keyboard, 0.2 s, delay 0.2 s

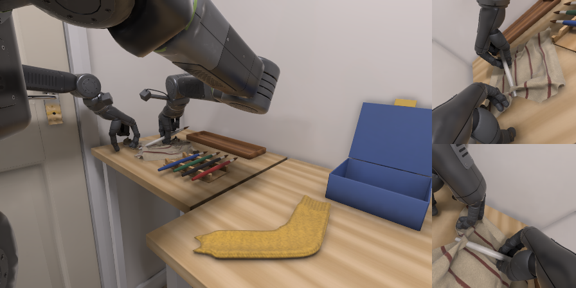R -166 248 815, 0 100 0, -48 0 88, 0, tips 15 42 124, 24 52 125, 6 50 125, -10 41 59, -22 41 54. L -297 258 765, -2 100 -2, -67 -3 -74, 38, tips 15 -20 125, 24 -74 125, 6 -73 125, -10 -40 66, -22 -39 60. Base. Camera 273, 1 30 95, 100 -3 0

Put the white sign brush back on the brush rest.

R> d9 r2 w7 L> index -1 1 0
